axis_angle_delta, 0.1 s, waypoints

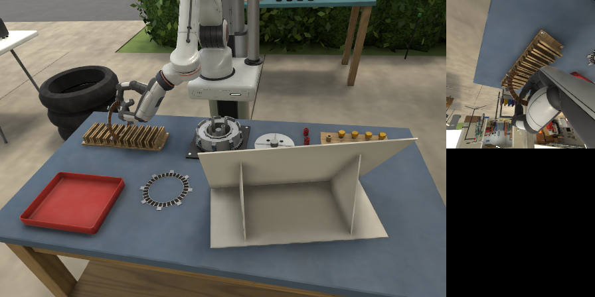R 526 -238 142, -1 -100 1, 38 -1 -92, 8, tips 25 44 155, 25 86 158, 8 61 105, -14 57 94, -30 56 85. Base. Camera 1304 316 636, -75 -19 -64, -19 98 -7

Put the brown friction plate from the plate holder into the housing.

position: 0.1 -0.1 0.0; gripper: 0.7; thumb: 0.0 0.2 -0.1; index: 0.0 -0.3 -0.2; middle: 0.0 0.0 -0.1; ring: 0.0 0.0 0.0; little: 0.0 0.0 -0.1
base: 0.0 0.1 0.0
